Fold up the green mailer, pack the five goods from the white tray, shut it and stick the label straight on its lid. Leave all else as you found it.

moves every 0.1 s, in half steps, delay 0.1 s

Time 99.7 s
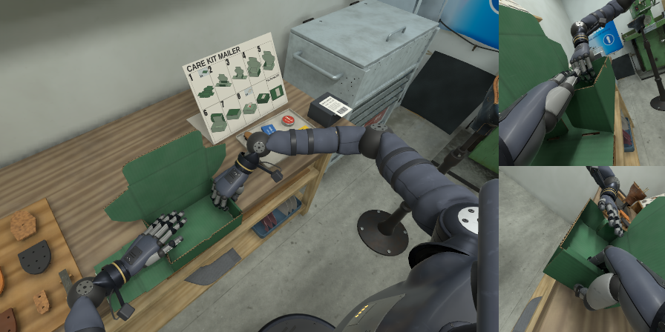C551 R491683358492600494423491437003t515540621i520558624m504559624r488560621l472560610e589625374 L454686322549579537461558428028t554396574i527357597m504347602r483355598l460377585e448651217

Lt501500500
Lt502501500l500500499
Ll500500499
Lt499500500l500500498
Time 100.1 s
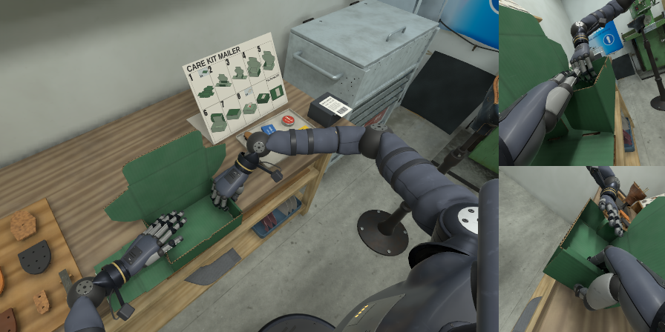C551 R491683358493600494423491437003t516540621i521558624m504559624r488560620l472560609e589625374 L454686322549579537461558428029t555396574i527357597m504347602r483355598l460378586e448651217

Ll499499497
Rm501493496l500498500 L500506500t499500500l499498496
L500500500l499498495
L500498500t502500500l499498495
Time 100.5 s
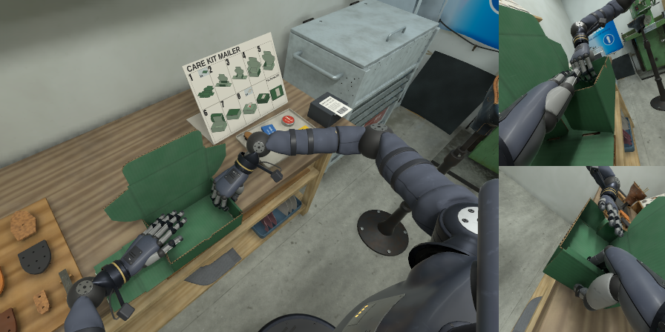C551 R491683358493600494423491437003t516540621i521558624m504559624r488560620l472560609e589625374 L454686322549579537461558428029t554396574i527357597m504347602r483355598l460377585e448651217

Ll499497494
L500500500l499497494
Ll499497493
Ll500498495
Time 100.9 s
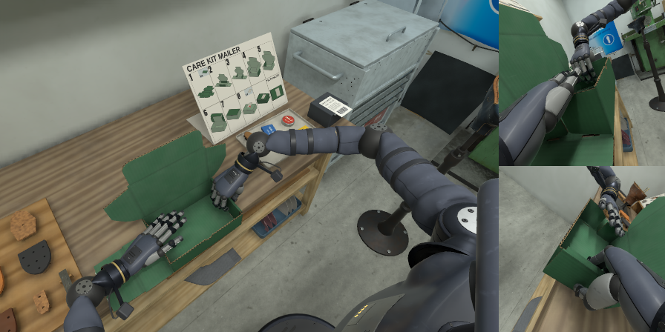C551 R491683358493600494423491437003t516540621i521558624m505559624r488560620l472560610e589625374 L454685322550579536462557428029t556396574i527357597m504347602r483355598l459375583e447651217

Ll500500499
Ll500501501
hold
hold
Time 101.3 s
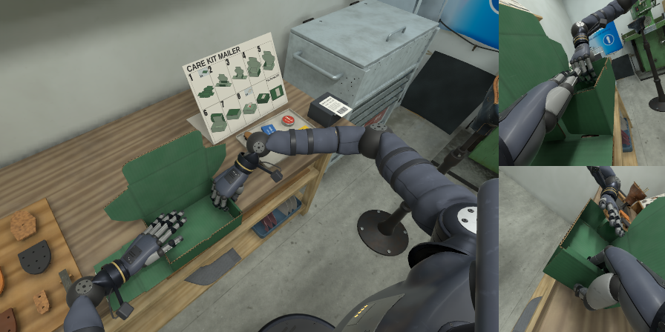C551 R491683358493600494423491437003t516540621i521558624m505559624r488560620l472560610e589625374 L454685322550579536462557427029t556396574i527357597m504347602r483355598l460376584e447651217

L500500498l500499499
Ll500499499e495494497
Rt503523489m500492496r500499500l501498499e498494502 Ll500498498
L498500500l500498498
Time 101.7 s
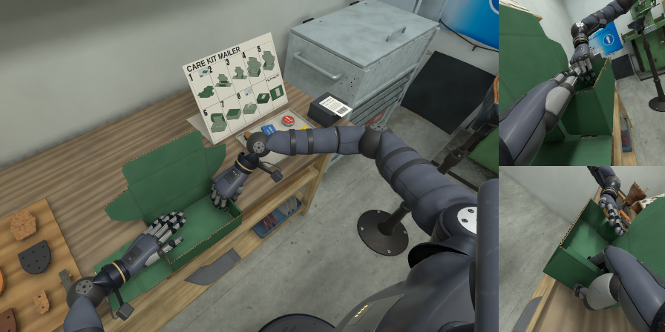C551 R491683358493600494423491437003t516540621i521558624m505559624r488560620l472560610e589625374 L454685322550579536462557427029t556396574i527357597m504347602r483355598l460377585e447650217

hold
hold
R498504498500502498500 Ll500501501
R496502497t502517493i499489496m500494497
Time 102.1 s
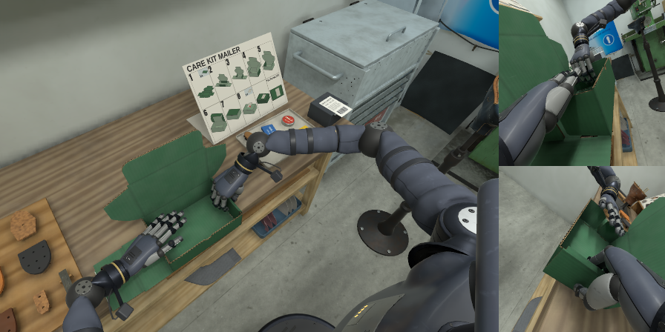C551 R491683358493600494423491437003t516540621i521558624m505559624r488560621l472560609e589624374 L454685322550579536462557427029t556396574i527357597m504347602r483355598l460375583e447650217

R497498495503502496500t501506498i500496499m500498499l500499500 Ll500502502
R497492495t500499500i500501500m500501500r500501500l500501500 Ll500501501
R497490495502500498500t500498500i500502500m500502500r500502500l500502500
R496492497502500498500t500498500i500503500m500503500r500504500l500503500
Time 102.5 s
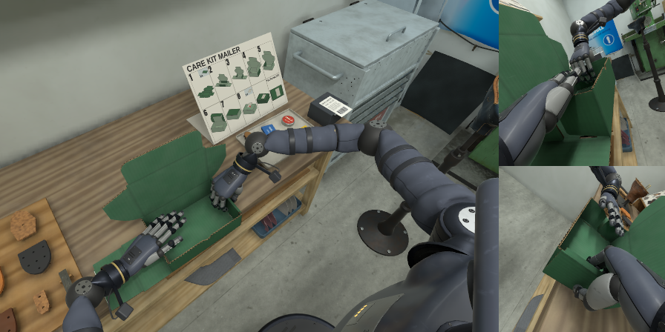C551 R491682357495600496422493438008t516537622i521560625m505560624r487560621l472560609e588622374 L454685322550579536462557427029t556396574i527357597m504347602r483355598l460377585e447650217

R498496498t500498500i500503500m500504500r500505500l500505500
Rt500492501i500506500m500506500r500506500l500508500
Rt499490501i500507500m500507500l500508500 Lt499500500
Rt499490502i500506500m500506501r500503501
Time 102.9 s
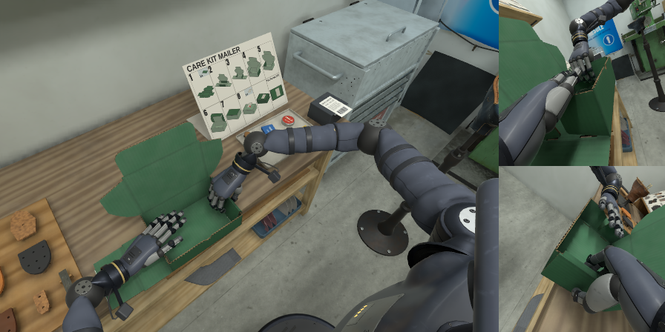C551 R490681357496600497422495438022t516530623i521567625m504567625r487567621l473568609e587622375 L454685322550579536462557427029t556396574i527357597m504347602r483355598l460377585e447650217

Rt499494501m499504501
Rt500499501m499500501
R502500500t500502500i500499500m500498500 Lt499500500
Ri500498500
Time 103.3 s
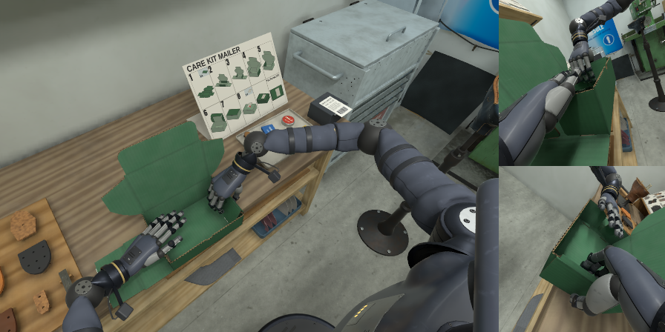C551 R490681357495600497422494438033t515523624i521571625m504571626r487569622l473571609e587622375 L454685322550579536462557427029t555396574i527357597m504347602r483355598l460377585e447650217

Rm500498499
Ri500498500m500498499 Lt502500500
hold
Rm500498500
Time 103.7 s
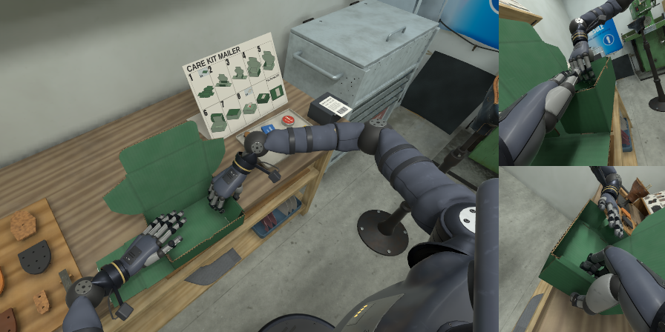C551 R491681357495600497422494438030t515525624i521570625m504569625r487569622l473571609e588622375 L454685322550579536462557427029t555396574i527357597m504347602r483355598l460377585e447650217

Rt501503500m500499500r500496500l500496500
R502502500t501513497i500494499m500497499 L500502500
R506508501498502502500t502523493i499489497m500495498 L500506500t501500500
R510512502497502504500t503532487i499483495m500492497r500494498 L500506500
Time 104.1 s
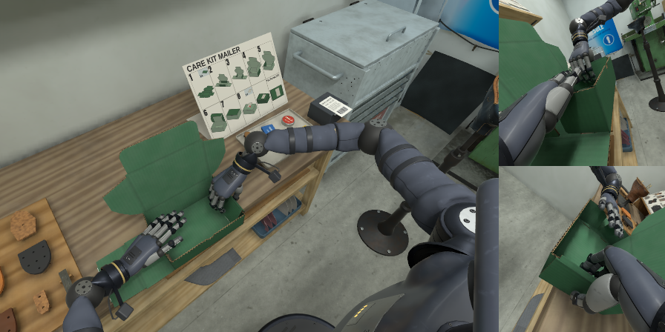C551 R491681357495600497422494438023t515529624i521567625m504568625r487566622l473568609e588622375 L454685322550579536462557428029t556396574i527357597m504347602r483355598l460377585e447650217

R509512504497502504500t503527489i499484495m500493498r501493498 Lt499500500
R505510503498502502500t503521492i500483495m501492498r501493498l500497500 Lt497499501
Rt503516494i500485495l500496500 L500504500t496499501
Rt502511497i500490497 Lt494498500
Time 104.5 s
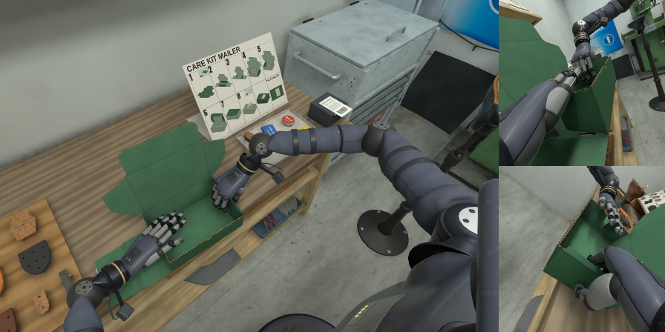C551 R492683357493600495421491439008t515540621i521563624m504563624r488563621l473566609e590623374 L454686322550579536462557428029t556396574i527357597m504347602r483355598l460377585e447650217

Rt502512495i499488496 Lt497499500
Rt503519491i499484494m500493497r500494498 Lt502501500
Rt503520491 Lt504502500
Rt503521491i499483494m500491498r500494498l500498500 Lt504502500
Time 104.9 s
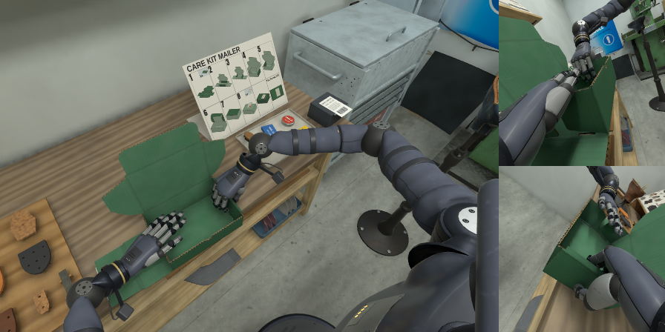C551 R492683357493600495421491439007t515540621i521562624m505562623r488562621l473563609e590623374 L454686322550579536462557428028t553395574i527357597m504347602r483355598l460377585e447650217

Ri499483494m500491498
Rt503521491i499483494m500491497r501494498l500498500 Lt504501500
Rt503522490i499483493r501494498 Lt504501500
Lt501500500
